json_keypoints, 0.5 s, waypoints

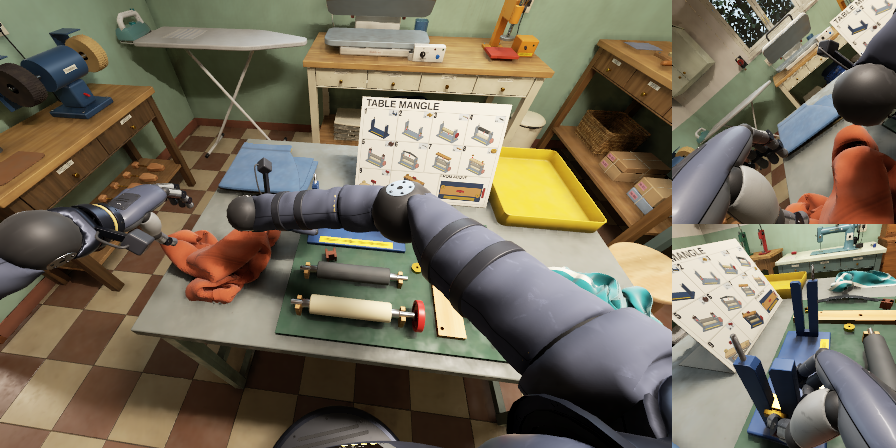R 626 -49 94, 67 -23 -71, -33 -95 -1, 12, tips 16 29 124, 15 66 125, 6 45 62, -10 43 56, -22 42 51. L 536 235 208, 32 -11 -94, -89 31 -34, 66, tips 15 -6 125, 21 -87 125, 4 -87 125, -12 -88 122, -27 -88 109. Base. Camera 127 -14 613, 64 -12 -76, -18 -98 0
{"right": {"points": [545.3, -21.5, 179.2, 630.8, -33.7, 94.4, 620.5, -63.6, 94.3], "thumb": [15.6, 28.7, 123.8], "index": [14.9, 65.5, 125.2], "middle": [6.3, 45.2, 62.4], "ring": [-9.8, 42.7, 56.2], "little": [-22.0, 41.7, 51.4]}, "left": {"points": [497.5, 248.5, 320.3, 498.2, 248.4, 192.9, 574.5, 221.8, 222.3], "thumb": [15.2, -6.3, 124.5], "index": [21.0, -87.2, 125.4], "middle": [4.1, -87.3, 125.3], "ring": [-12.4, -88.1, 121.5], "little": [-27.0, -88.2, 109.5]}, "base": [0.0, 0.0, 0.000]}

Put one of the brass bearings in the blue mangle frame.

{"right": {"points": [544.5, -21.3, 138.5, 628.1, -38.8, 53.6, 621.6, -57.7, 53.5], "thumb": [15.6, 32.7, 122.8], "index": [14.9, 61.5, 124.2], "middle": [6.3, 45.2, 62.7], "ring": [-9.9, 42.2, 56.3], "little": [-21.6, 41.6, 51.5]}, "left": {"points": [497.4, 248.6, 320.7, 498.0, 248.5, 193.2, 574.5, 221.8, 222.8], "thumb": [15.3, -6.4, 124.5], "index": [20.9, -87.4, 125.4], "middle": [4.1, -87.4, 125.2], "ring": [-12.4, -88.7, 121.5], "little": [-27.5, -90.3, 108.7]}, "base": [0.1, 0.0, 0.000]}
